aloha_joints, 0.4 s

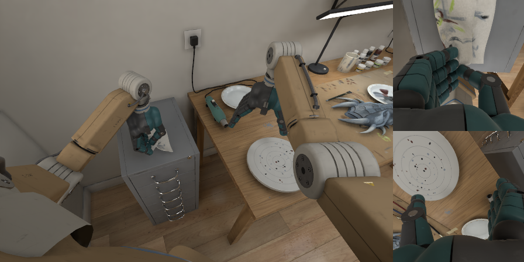R joints 65 -10 45 4 -104 -64, 639 24 164, 0 0 -100, 0 100 0, 156, tips 0 -96 181, 43 93 184, 14 93 184, -14 93 184, -43 93 184. L joints 13 35 105 -143 114 -30, 435 399 84, -3 2 -100, 73 -68 -3, 0, tips 0 8 176, 43 -11 183, 14 -11 183, -14 -11 183, -43 -11 183. Torso joints 533. Camera 96 37 678, 60 27 -76, 42 -91 0
[0.218, 0.616, 1.826, -2.491, 1.993, -0.529, 0.00, 0.000, 0.008, 0.176, 0.043, -0.011, 0.183, 0.014, -0.011, 0.183, -0.014, -0.011, 0.183, -0.043, -0.011, 0.183, 1.131, -0.173, 0.783, 0.073, -1.815, -1.124, 1.00, 0.000, -0.096, 0.181, 0.043, 0.093, 0.184, 0.014, 0.093, 0.184, -0.014, 0.093, 0.184, -0.043, 0.093, 0.184, 0.533]

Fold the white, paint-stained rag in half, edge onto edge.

[0.185, 0.628, 1.832, -2.471, 1.935, -0.530, 0.08, 0.000, 0.021, 0.181, 0.043, -0.015, 0.183, 0.014, -0.017, 0.184, -0.014, -0.015, 0.183, -0.043, -0.015, 0.183, 1.131, -0.173, 0.782, 0.074, -1.815, -1.124, 1.00, 0.000, -0.096, 0.181, 0.043, 0.093, 0.184, 0.014, 0.093, 0.184, -0.014, 0.093, 0.184, -0.043, 0.093, 0.184, 0.533]
